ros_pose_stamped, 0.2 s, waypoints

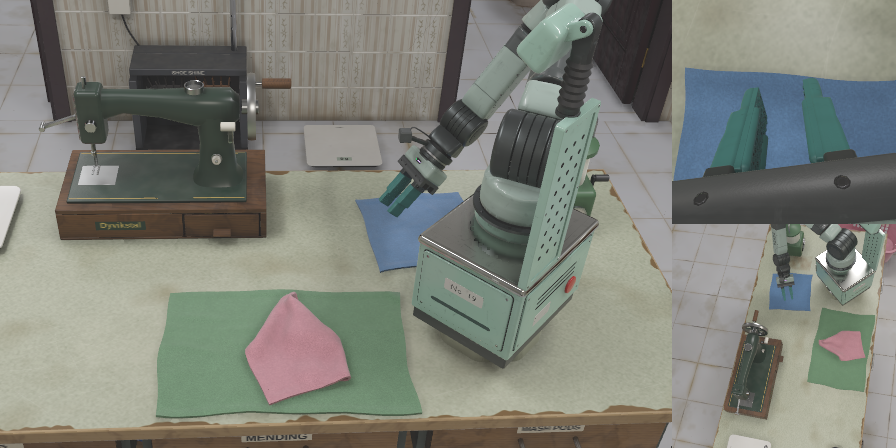R 309 -94 874, 29 60 -75, 90 -43 0, 30. Camera -509 1120 1951, 49 -62 -61, -76 -65 5
pose: {position: {x: 0.3089, y: -0.0939, z: 0.8741}, orientation: {x: -0.790, y: -0.500, z: -0.301, w: 0.191}}
gripper: {position: 0.0300}

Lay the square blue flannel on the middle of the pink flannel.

pose: {position: {x: 0.3252, y: -0.0668, z: 0.8291}, orientation: {x: -0.784, y: -0.507, z: -0.301, w: 0.194}}
